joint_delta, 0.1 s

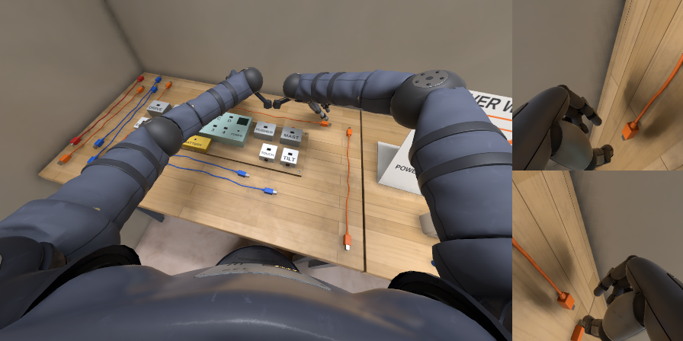R joints 90 9 -120 59 54 -87 59, 677 -220 819, -18 -68 -71, 97 -25 -1, 17, tips 15 24 124, 15 70 126, 7 43 74, -10 40 66, -21 39 60. L joints 67 7 -67 52 6 -76 21, 749 168 822, 12 69 -71, -98 18 0, 17, tips 15 -25 124, 15 -70 125, 6 -44 74, -10 -40 66, -22 -40 59. Torso joints 602. Base. Camera 118 5 1297, 51 4 -86, 8 -100 0

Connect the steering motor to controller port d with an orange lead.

R498501499504495502508501t500500500i500499500m500500500r500500500l500500500 L496501497498496507501499t500500500i499501500m500500500r500500500l500500500
